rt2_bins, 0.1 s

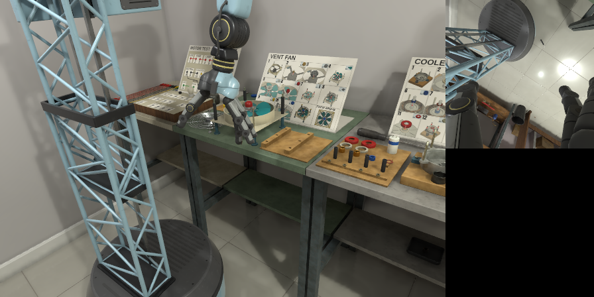R 73 -363 973, -22 18 -96, 38 -89 -25, 152, tips 0 -93 176, 30 125 157, 0 90 178, -30 124 157. Camera -541 -923 1322, 68 58 -45, 61 -79 -8

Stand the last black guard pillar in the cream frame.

0 128 125 127 127 121 139 0 128 128 128 128 128 128 128 128 128 128 128 128
